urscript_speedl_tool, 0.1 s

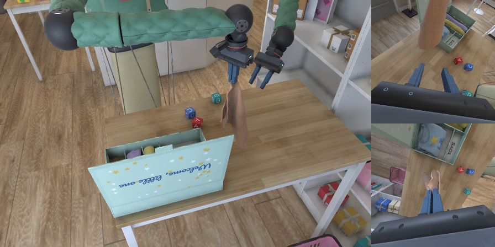R 138 579 833, 0 100 0, -74 0 67, 3. L 265 715 990, -49 71 -51, -72 0 70, 44. Base. Camera 962, -3 68 73, 100 4 0

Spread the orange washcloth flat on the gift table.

speedl(in_tool([-0.023, 0.093, -0.035, 0.00, 0.00, 0.00]), a=5) # right
rq_move(254) # right
speedl(in_tool([0.000, 0.000, 0.000, 0.00, 0.00, 0.00]), a=5) # left
rq_move(154) # left
set_base([0.000, 0.000, 0.00])
